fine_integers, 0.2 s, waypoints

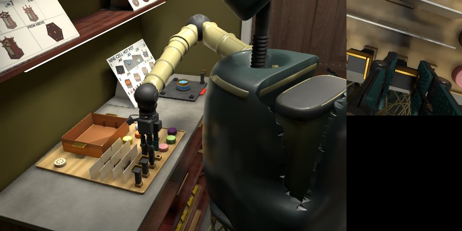R 415 141 91, 0 0 -100, 44 -90 0, 29. Base. Camera -477 794 828, 66 -58 -47, -67 -74 -3
41511,14068,9095,30586,7111,-20,2918,0,0,0

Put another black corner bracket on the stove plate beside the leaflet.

42803,12530,12057,30576,7108,-11,1934,-4,0,1
